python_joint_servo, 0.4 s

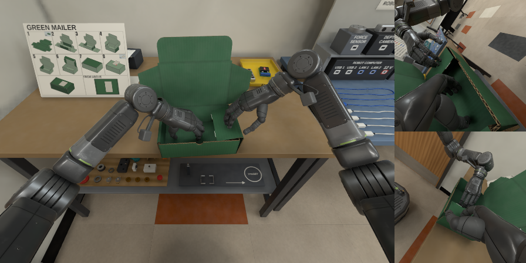R joints 71 27 -33 75 83 -98 -53, 568 -160 864, 0 2 -100, 4 100 2, 28, tips 68 63 97, 22 102 123, 5 110 124, -13 101 121, -29 99 105. L joints 65 22 -46 84 74 -76 -51, 573 39 797, 22 -3 -97, 0 100 -3, 63, tips 12 -7 123, 20 -86 125, 4 -85 125, -12 -86 122, -28 -88 109. Torso joints 180. Base. Head 0 37. Camera 161 0 1262, 69 0 -73, 0 -100 0
right.servo_j([1.232, 0.477, -0.576, 1.316, 1.453, -1.714, -0.923])
right.gripper.move(0.028)
right.move_thumb(0.068, 0.063, 0.097)
right.move_index(0.022, 0.102, 0.123)
right.move_middle(0.005, 0.110, 0.124)
right.move_ring(-0.013, 0.101, 0.121)
right.move_little(-0.029, 0.099, 0.105)
left.servo_j([1.143, 0.377, -0.804, 1.459, 1.286, -1.333, -0.886])
left.gripper.move(0.063)
left.move_thumb(0.012, -0.007, 0.123)
left.move_index(0.020, -0.086, 0.125)
left.move_middle(0.004, -0.085, 0.125)
left.move_ring(-0.012, -0.086, 0.122)
left.move_little(-0.028, -0.088, 0.109)
torso.move(0.180)
base.move(0.000, 0.000, 0.000)
head.move(0.001, 0.645)

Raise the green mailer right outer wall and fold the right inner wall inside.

right.servo_j([1.280, 0.403, -0.618, 1.197, 1.422, -1.712, -0.995])
right.gripper.move(0.056)
right.move_thumb(0.015, 0.014, 0.125)
right.move_index(0.021, 0.084, 0.126)
right.move_middle(0.004, 0.086, 0.126)
right.move_ring(-0.013, 0.081, 0.121)
right.move_little(-0.027, 0.087, 0.110)
left.servo_j([1.131, 0.376, -0.807, 1.446, 1.289, -1.328, -0.899])
left.gripper.move(0.060)
left.move_thumb(0.015, -0.009, 0.124)
left.move_index(0.021, -0.085, 0.125)
left.move_middle(0.004, -0.084, 0.125)
torso.move(0.179)
